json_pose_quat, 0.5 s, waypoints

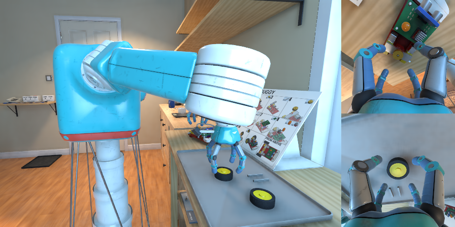R 364 -308 857, 0 0 -100, 90 44 0, 83, tips 0 -51 123, 46 0 123, 0 46 123, -46 0 123. L 463 104 897, 0 0 -100, -2 -100 0, 80, tips 0 51 123, 43 0 123, 0 -42 123, -41 0 123. Base. Camera 63 -761 1111, 27 95 -17, 96 -27 -1
{"right": {"position": [0.364, -0.308, 0.857], "rotation": [0.000, -0.529, -0.849, -0.002], "gripper": 0.083, "thumb": [0.000, -0.051, 0.123], "index": [0.046, 0.000, 0.123], "middle": [0.000, 0.046, 0.123], "ring": [-0.046, 0.000, 0.123]}, "left": {"position": [0.463, 0.104, 0.897], "rotation": [0.002, -1.000, 0.011, 0.002], "gripper": 0.080, "thumb": [0.000, 0.051, 0.123], "index": [0.043, 0.000, 0.123], "middle": [0.000, -0.042, 0.123], "ring": [-0.041, 0.000, 0.123]}, "base": [0.000, 0.000, 0.000]}

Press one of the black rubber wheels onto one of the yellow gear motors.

{"right": {"position": [0.365, -0.308, 0.855], "rotation": [-0.001, -0.529, -0.849, -0.002], "gripper": 0.069, "thumb": [0.000, -0.043, 0.123], "index": [0.041, 0.000, 0.123], "middle": [0.000, 0.041, 0.123], "ring": [-0.041, 0.000, 0.123]}, "left": {"position": [0.464, 0.104, 0.896], "rotation": [0.001, -1.000, 0.011, 0.001], "gripper": 0.046, "thumb": [0.000, 0.030, 0.123], "index": [0.028, 0.000, 0.123], "middle": [0.000, -0.027, 0.123], "ring": [-0.027, 0.000, 0.123]}}
